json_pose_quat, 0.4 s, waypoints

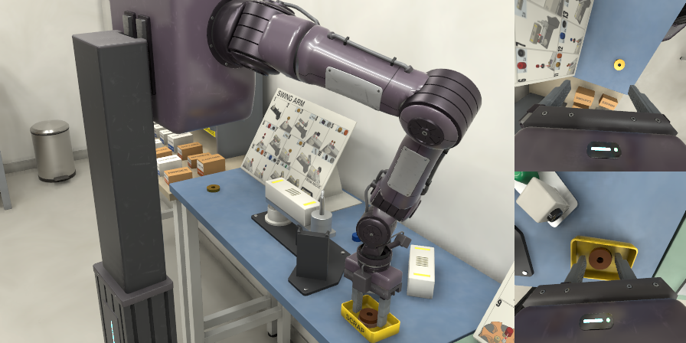R 270 -323 24, 0 0 -100, 11 -99 0, 53. L 417 446 207, 0 0 -100, -99 -17 0, 110. Base. Camera -475 -977 772, 53 75 -40, 82 -58 -1
{"right": {"position": [0.270, -0.323, 0.024], "rotation": [0.002, 0.998, 0.056, 0.002], "gripper": 0.053}, "left": {"position": [0.417, 0.446, 0.207], "rotation": [0.001, 0.765, -0.644, 0.002], "gripper": 0.110}, "base": [0.000, 0.000, 0.000]}

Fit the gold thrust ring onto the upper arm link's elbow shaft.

{"right": {"position": [0.308, -0.329, 0.148], "gripper": 0.078}, "left": {"position": [0.363, 0.432, 0.091], "rotation": [0.003, 0.762, -0.647, 0.000], "gripper": 0.070}}
